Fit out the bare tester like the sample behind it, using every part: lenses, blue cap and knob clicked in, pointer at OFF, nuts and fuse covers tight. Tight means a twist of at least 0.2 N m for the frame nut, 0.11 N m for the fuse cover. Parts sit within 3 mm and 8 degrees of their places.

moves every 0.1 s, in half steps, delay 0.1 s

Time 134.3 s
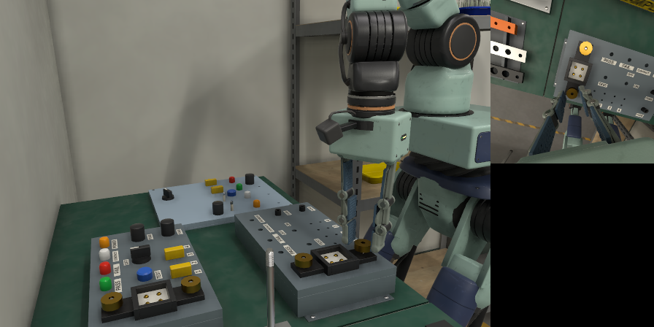C516 R542570390501600500424500565033e552433446

hold
R500500500500500500500
hold
hold
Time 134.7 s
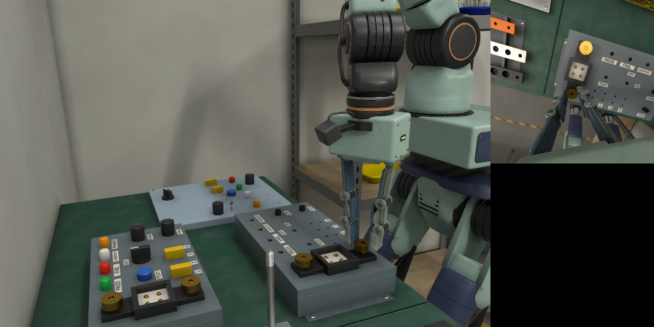C516 R543570390501600500424501565025e552433446

hold
R500500500500506500500
R501500502500532500500
R501500502500562500500
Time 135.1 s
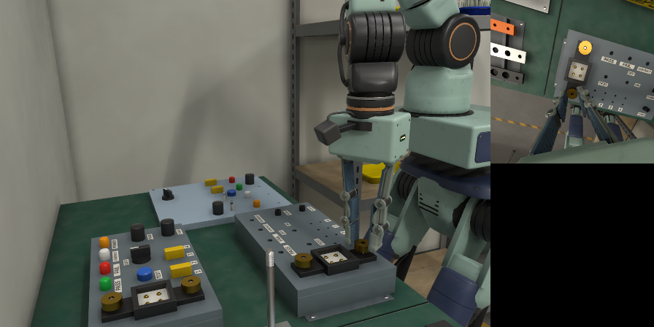C516 R543570390501600500427501569024e552433446

R500500500500586500500
R502500499500600500500e537488474
R500500500500606500500
R501500502500608500500
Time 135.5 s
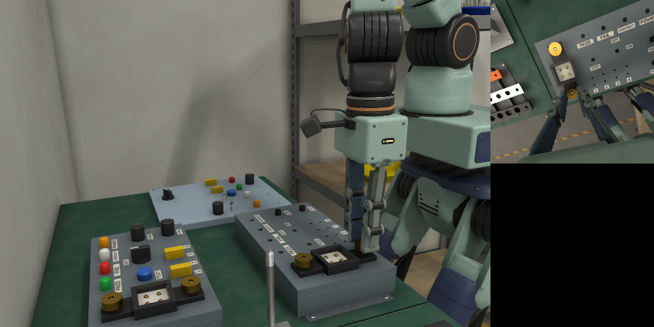C516 R543570391501600499486501599024e558431442

R501500502500608500500
R501500502500608500500
R501500502502608499500
R501500502502606499500
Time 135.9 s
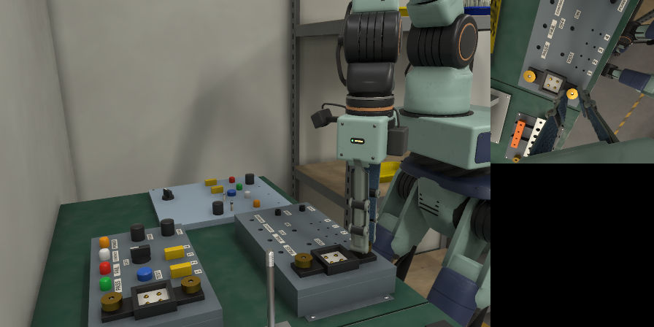C516 R544570391500600498562501578024e564430438

R501500502503608501500
R501500502502606499500
R501500502500608500500
R501500502500608500500
